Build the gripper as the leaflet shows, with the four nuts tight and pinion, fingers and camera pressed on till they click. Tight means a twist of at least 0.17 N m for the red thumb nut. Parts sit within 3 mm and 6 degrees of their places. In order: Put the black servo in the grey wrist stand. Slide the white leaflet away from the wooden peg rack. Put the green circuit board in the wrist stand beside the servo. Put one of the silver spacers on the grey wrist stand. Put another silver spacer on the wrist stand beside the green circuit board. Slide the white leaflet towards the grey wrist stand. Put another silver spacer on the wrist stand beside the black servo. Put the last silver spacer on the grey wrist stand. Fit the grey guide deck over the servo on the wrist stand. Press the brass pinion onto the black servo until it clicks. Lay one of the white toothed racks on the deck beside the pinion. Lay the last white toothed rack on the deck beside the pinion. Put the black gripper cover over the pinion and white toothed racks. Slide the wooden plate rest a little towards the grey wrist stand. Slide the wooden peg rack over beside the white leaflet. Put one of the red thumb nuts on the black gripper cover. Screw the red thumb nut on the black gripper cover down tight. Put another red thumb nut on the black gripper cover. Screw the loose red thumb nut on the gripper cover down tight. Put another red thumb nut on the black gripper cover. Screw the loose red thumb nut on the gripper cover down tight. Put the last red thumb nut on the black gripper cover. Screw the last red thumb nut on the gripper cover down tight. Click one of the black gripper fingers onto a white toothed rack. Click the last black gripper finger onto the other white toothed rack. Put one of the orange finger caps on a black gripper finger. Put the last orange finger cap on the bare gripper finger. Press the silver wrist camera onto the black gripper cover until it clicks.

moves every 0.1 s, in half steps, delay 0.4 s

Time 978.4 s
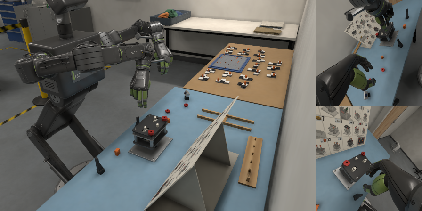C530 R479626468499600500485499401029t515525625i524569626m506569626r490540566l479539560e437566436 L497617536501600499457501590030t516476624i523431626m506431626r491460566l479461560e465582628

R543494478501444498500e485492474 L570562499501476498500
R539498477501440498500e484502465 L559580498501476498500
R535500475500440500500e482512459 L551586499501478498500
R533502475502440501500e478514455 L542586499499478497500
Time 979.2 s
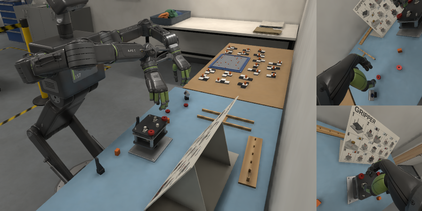C530 R498625460499600499553500415029t515525625i524569626m506569626r490540566l479539560e430563427 L524637536500600500436500577035t515478624i523429626m506428626r491460566l479461560e474580620

R513528458503440499500e462528448 L506532500
R506532456501442498500e461528452 L503522499500498500500
R501532458503442499500 L503512499500498500500
R496534461502440501500 L502508501
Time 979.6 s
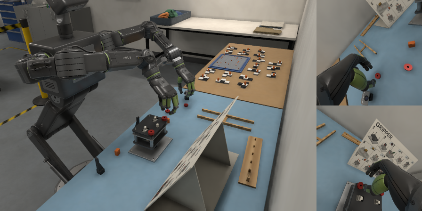C530 R505628452500600499585500447029t515525625i524569626m506569626r490540566l479539560e424568416 L530652536500600500427500568035t515478624i523429626m506428626r491460566l479461560e478582617

R491532462500440500500 L500506500
R488530465501440498500
R487530467503440499500
R487530469502440501500
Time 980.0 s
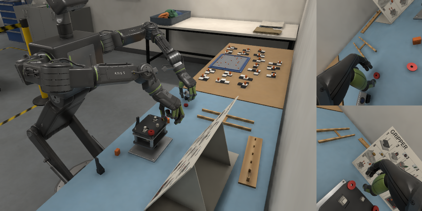C530 R506635443500600499599500489029t515525625i524569626m506569626r490540566l479539560e416575406 L531657536500600500425500567035t515478624i523429626m506428626r491460566l479461560e479583615

R484530470500440500500
R484530472501444498500
R483528474501448498500
R483526476501456498500
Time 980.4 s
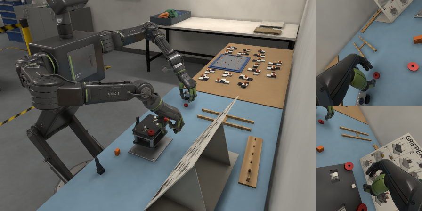C530 R505642436500600500594500534029t515525625i524569626m506569626r490540566l479539560e411585402 L531657536500600500425500567035t515478624i523429626m506428626r491460566l479461560e479583615

R484522478500464500500e507520511
R483520480498474499500e510512507 Le500506500
R485518483498482499500e509512505
R488514486500488500500e507510504
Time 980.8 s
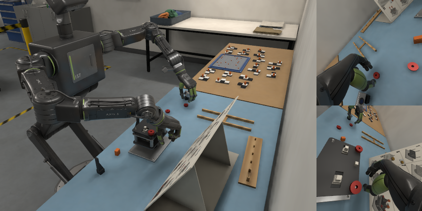C530 R502649430501600501573499568029t515525625i524569626m506569626r490540566l479539560e412595402 L531657536500600500425500567035t515478624i523429626m506428626r491460566l479461560e479583615

R490508491500494500500
R492506493500496500500
R494506494
hold
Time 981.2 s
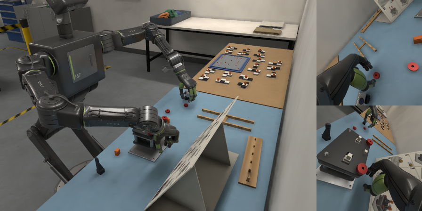C530 R499654426501600500560499580029t515525625i524569626m506569626r490540566l479539560e412597403 L531657536500600500425500567035t515478624i523429626m506428626r491460566l479461560e479584615

hold
hold
hold
hold
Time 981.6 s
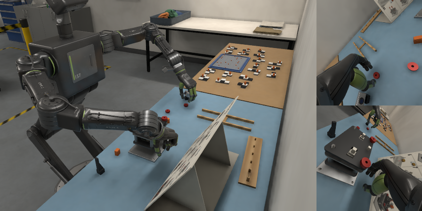C530 R498655424501600500558499582029t515525625i524569626m506569626r490540566l479539560e412598403 L531657536500600500425500567035t515478624i523429626m506428626r491460566l479461560e479584616

L496496499
hold
L496496501
hold
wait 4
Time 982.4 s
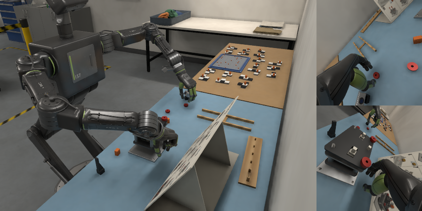C530 R498655424501600500558499582029t515525625i524569626m506569626r490540566l479539560e412598403 L531657536500600500425500567035t515478624i523429626m506428626r491460566l479461560e478584616

L497514497
L495532496
L495540496
L495536496
L496520499
hold
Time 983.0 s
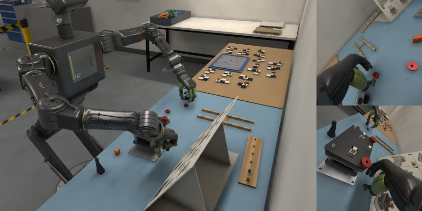C530 R498655424501600500558499582029t515525625i524569626m506569626r490540566l479539560e412598403 L531661536500600500425500567035t515478624i523429626m506428626r491460566l479461560e479585615

hold
Lt500495500i500505500m500506500
L498498499
Lt500495500i500506500m500506500
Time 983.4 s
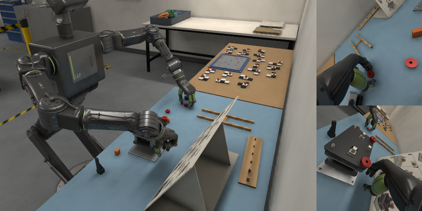C530 R498655424501600500558499582029t515525625i524569626m506569626r490540566l479539560e412598403 L530666536500600500425500567035t515478624i523429626m506428626r491460566l479461560e480586614

Lt500496500i500506500m500506500
Lt500496500i500506500m500506500
Lt500496500i500506500m500506500
Lt500499499i500502499m500502499
Lt500494498i500502499m500503498r499500499l500500499
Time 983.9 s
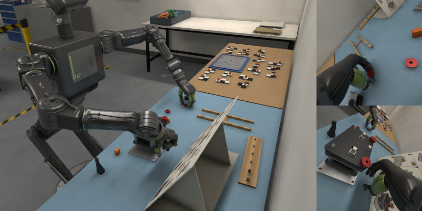C530 R498655424501600500558499582029t515525625i524569626m506569626r490540566l479539560e412598403 L531666536500600500425500567023t515473624i523435626m506435626r491460566l479461560e480586614

Lt501489497i499504498m500504497r500500497l501500497
Lt501487497m500505498
Li499505498r500500497
Lr500500497l501500497
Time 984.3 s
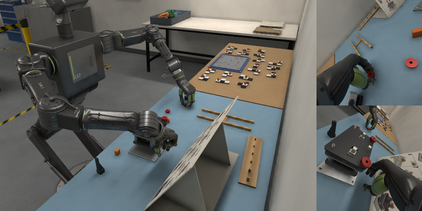C530 R498655424501600500558499582029t515525625i524569626m506569626r490540566l479539560e412598403 L531666536500600500425500567020t515473624i524438625m506438626r490460566l478461560e480586614

hold
Lt500493498i500504499m500505498r500500497
Lr500500497l500500498
L498494499l500500498
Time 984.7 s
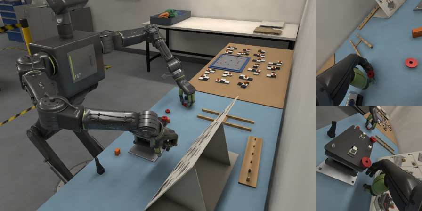C530 R498655424501600500558499582029t515525625i524569626m506569626r490540566l479539560e412598403 L531666536500600500425500567018t515471624i523438625m506437626r490460562l479461557e480586614

L496480499i499503499m500504498r500499498l500499498
L493464496
L486446483
L475434465500498500500r499499499l500499499e504478495
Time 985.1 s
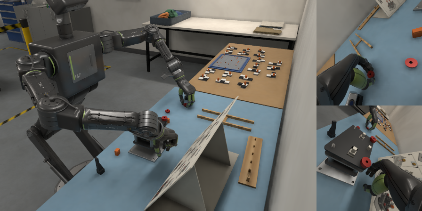C530 R498655424501600500558499582029t515525625i524569626m506569626r490540566l479539560e412598403 L531666536500600500425500567018t515472624i524438625m507438625r491460559l479461554e480586614

L462432446e515474480
L452438432500498500500
L446446424t501491498i499504499r500499499l500499499
L444452419500496500500t501489497m499505498
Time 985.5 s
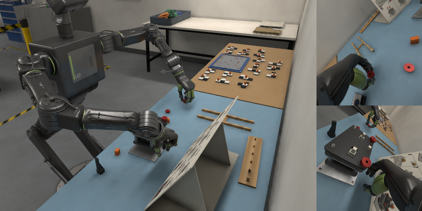C530 R498655424501600500558499582029t515525625i524569626m506569626r490540566l479539560e412598403 L528656532501600500425501566019t515472624i524438625m507438625r491459558l479460552e480584614

L442460419t502488497i499505499m499506498r500499499e537472430
L440466416r500499499
L440468416500498500500
L440470416t500489497
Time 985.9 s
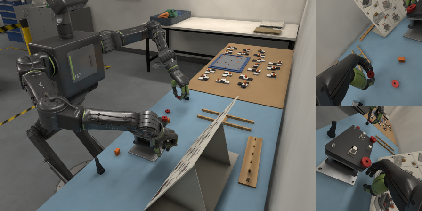C530 R498655424501600500558499582029t515525625i524569626m506569626r490540566l479539560e412598403 L517644516501600499424501565018t515472624i523438625m507438625r490458557l478458551e486579606

L438472416500498500500e525472401
L438474416e518468397
L440476416500498500500
L441480421500498500500t500491498m500505498
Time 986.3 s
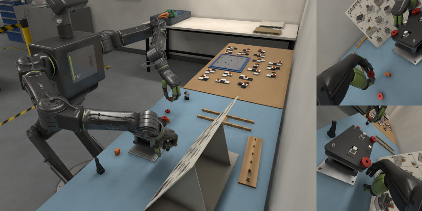C530 R498655424501600500558499582029t515525625i524569626m506569626r490540566l479539560e412598403 L505637497501600499423501563018t516471624i523438625m506438625r490457556l478458551e493573588

L449486429500498500500t500493499i500504499m500504499
L456490440
L464498453
L475504467e492494453
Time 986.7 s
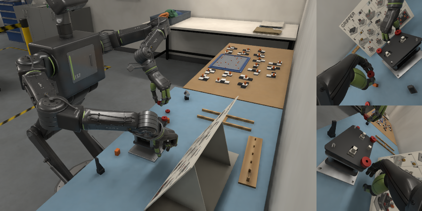C530 R498656424501600500558499582029t515525625i524569626m506569626r490540566l479539560e412598403 L492632478500600500422500562018t516471624i523438625m506438625r490457556l478458551e496568565

L485508481498498499500e495500469
L490510491
L494510498
L499506502
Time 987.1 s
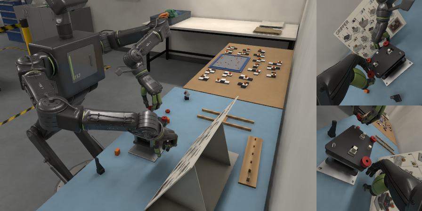C530 R498656424501600500558499582029t515525625i524569626m506569626r490540566l479539560e412598403 L485632467500600500421500562018t516471624i524438625m506438626r490457556l478458551e495567551

hold
hold
hold
hold
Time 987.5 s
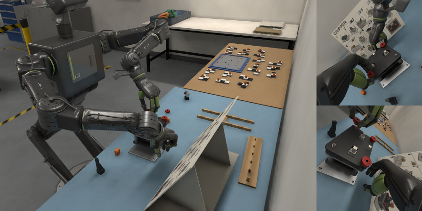C530 R498655424501600500558499582029t515525625i524569626m506569626r490540566l479539560e412598403 L484634465501600500421501561018t516471624i524438625m506438626r490457556l478458551e495568549

hold
L501500504
hold
L499498504
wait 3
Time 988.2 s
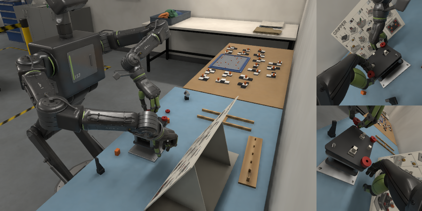C530 R498655424501600500558499582029t515525625i524569626m506569626r490540566l479539560e412598403 L484635466501600499421501561018t516471624i524438625m506438626r490457556l478458551e495568549

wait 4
R499496504
Lt499492498
hold
R499498504
hold
hold
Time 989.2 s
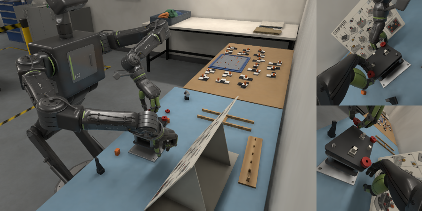C530 R498655424501600500558499582029t515525625i524569626m506569626r490540566l479539560e412598403 L484634466501600499421501561018t515471624i524438625m506438626r490457556l478458551e495568549

L499502502503500499500
L499504502
L500504500
L499504502
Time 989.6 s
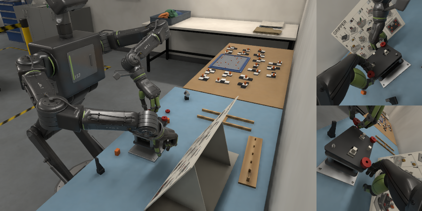C530 R498655424501600500558499582029t515525625i524569626m506569626r490540566l479539560e412598403 L484634466501600499421501561018t514471624i524438625m506437626r490457556l478458551e495568549

L499504502
L499504502
Lt502492498
hold
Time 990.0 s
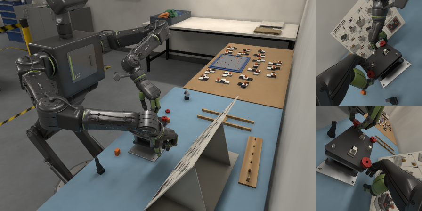C530 R498655424501600500558499582029t515525625i524569626m506569626r490540566l479539560e412598403 L484636466501600501421500561018t514471624i524438625m506437626r490457556l478458551e495569548

hold
Lt501491498i499504499
hold
Li498505499m500505498
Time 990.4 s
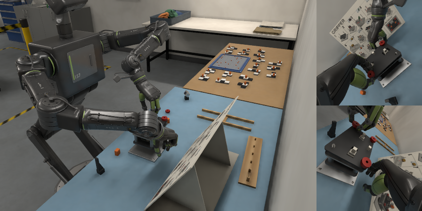C530 R498655424501600500558499582029t515525625i524569626m506569626r490540566l479539560e412598403 L484637466501600501421500561018t515471624i524438625m506438626r490457556l478458551e495569548

hold
Lt502490497i499505498
hold
hold
L499498504t501489497m500505498
Li499506499
L499498502
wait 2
L497498503500524500500
L496498505499550502500
L496498507499570502500e509506559
L496500507499586502500e503494556
L498500506500584500500e500490540
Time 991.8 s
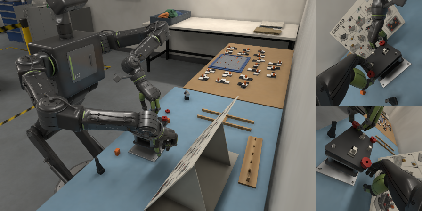C530 R498655424501600500558499582029t515525625i524569626m506569626r490540566l479539560e412598403 L484637466501600501425500566018t515471624i524438626m506438626r490457556l478458551e495570550

L499498504500572500500
L499498504499566502500i498508497m500507497
L499498504499564502500
L497498501500564500500e511568499
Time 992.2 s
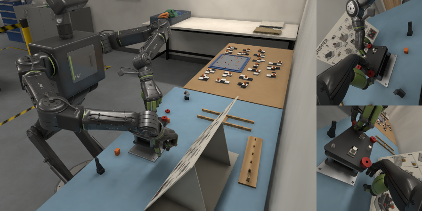C530 R498655424501600500558499582029t515525625i524569626m506569626r490540566l479539560e412598403 L484637466501600500474500597018t516470624i524437626m506437626r490457556l478458551e496569561

L497496501500566500500e511594493
Re501500503 L499496504499576502500t499490497i499507498m500505498e505598472
L499498502500590500500
L499498502500584500500
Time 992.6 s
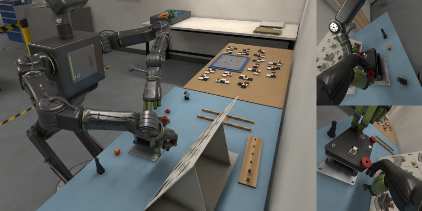C530 R498655424501600500558499582029t515525625i524569626m506569626r490540566l479539560e412598403 L484637466502600500522500598018t516470624i523437626m506438625r490457556l478458551e498577563

L499496502500568500500
L499496502500542500500
L499496502500516500500
L499496504
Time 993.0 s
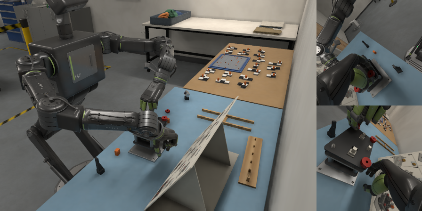C530 R498655424501600500558499582029t515525625i524569626m506569626r490540566l479539560e412598403 L484637466501600500574500568018t516470624i523437626m506438625r490457556l478458551e498592554

hold
Lt498491498i499507498
Lt499496499i500503499m500502499
Lt500501500i500499500m500499500
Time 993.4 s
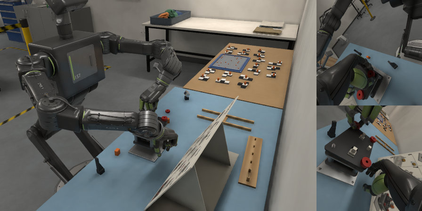C530 R498655424501600500558499582029t515525625i524569626m506569626r490540566l479539560e412598403 L484637466500600500585500553018t516470624i523437626m506438625r490457556l478458551e497593549

Lt501502500i500497500m500497500
Lt500504500i500495500m500496500
hold
Lt500502500i500496500m500496500r500500501l500500501
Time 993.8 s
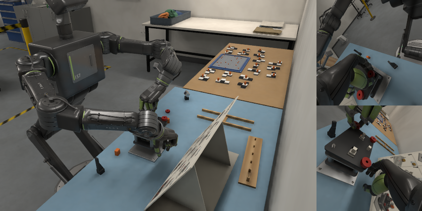C530 R498655424501600500558499582029t515525625i524569626m506569626r490540566l479539560e412598403 L484637466500600500585500553019t516471624i524437626m506437626r490457556l478458551e497593549

Lt500501500i500498500r500500503l500502504
Lt499500500r500501504l500501503
Lr500502507l501502505
L497496501r500501504l500500503
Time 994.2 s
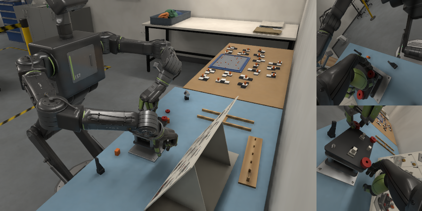C530 R498655424501600500558499582029t515525625i524569626m506569626r490540566l479539560e412598403 L485637466500600500585500553027t516475624i524432626m506433626r490457556l478458551e497592549

L497494501500484500500r499499504l500500503
L497492501500462500500r500500502l500500502
L499492504500438500500i500501500r500500502
L499492504498418499500e507474563
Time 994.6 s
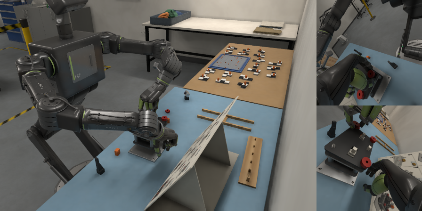C530 R498655424501600500558499582029t515525625i524569626m506569626r490540566l479539560e412598403 L485637466500600500585500553029t515475624i524431626m506431626r490459562l479460556e497592549

L499494504498414499500r500501501l501500501
L497496503500420500500r500501501
L496496501500424500500
L496498501499424502500r500500501l500501501e500480508
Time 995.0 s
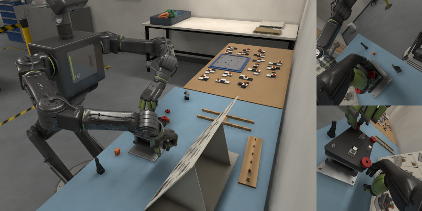C530 R498655424501600500558499582029t515525625i524569626m506569626r490540566l479539560e412598403 L485635466501600500554500584028t515475624i524431626m506431626r490459565l478460558e498589559

L497498501497424501500
L497498501500420500500
L496500501500414500500
L498498499500408500500
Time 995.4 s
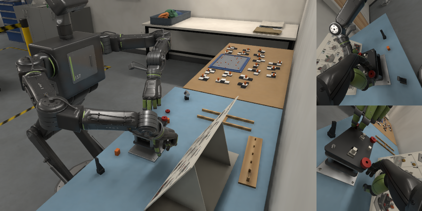C530 R498655424501600500558499582029t515525625i524569626m506569626r490540566l479539560e412598403 L484635466501600500498500600028t515475624i524432626m506431626r490460566l479461559e498582565

L498498499500406500500
L498496499501406498500
L498498499501404498500e479494407
L498498499502404501500
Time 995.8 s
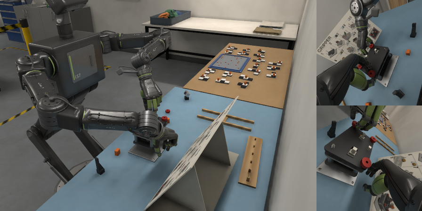C530 R498655424501600500558499582029t515525625i524569626m506569626r490540566l479539560e412598403 L484635466500600500439500579028t515475624i524432626m506431626r490460566l479461560e498581557

L498498499502404501500e465466411
L497500501502406501500e456434415
L499500502503406499500i500502500m500502500e447430421
L499502502502416501500t500496501i500506500m500505500e453456435
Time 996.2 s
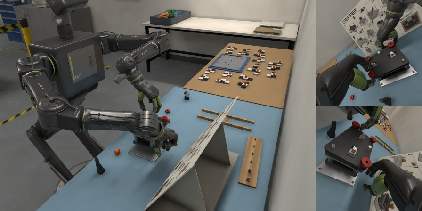C530 R498656424501600500558499582029t515525625i524569626m506569626r490540566l479539560e412598403 L484635466500600499402500520028t515475624i524432626m506431626r490460566l479461560e494581539

L499502502500434500500m500505500
L499502502500458500500t500496500i500506500m500505500
L499504504t500494500i500501500m500501500
L497500503500498500500t500494499
